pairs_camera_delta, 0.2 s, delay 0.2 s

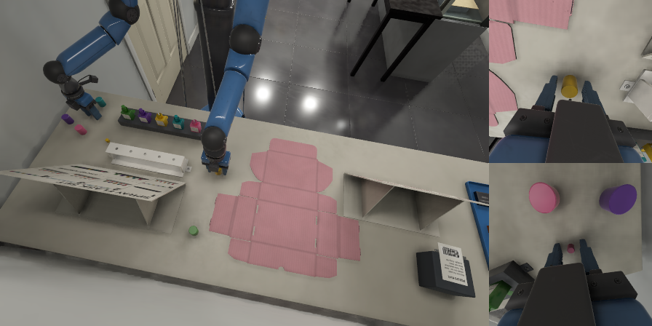R -653 -211 968, -6 44 90, -91 -40 14, 36. L -105 26 877, -5 44 90, -98 -18 3, 50. Base. Camera 827, 6 -44 -90

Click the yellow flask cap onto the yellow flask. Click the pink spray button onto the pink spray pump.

R: position x=+0 y=+0 z=+0 rotation rx=+0.0 ry=+0.0 rz=+0.0 grip=-31 | L: position x=+0 y=+0 z=+0 grip=-31 | base forward=+0 left=+0 turn_left=+0.0
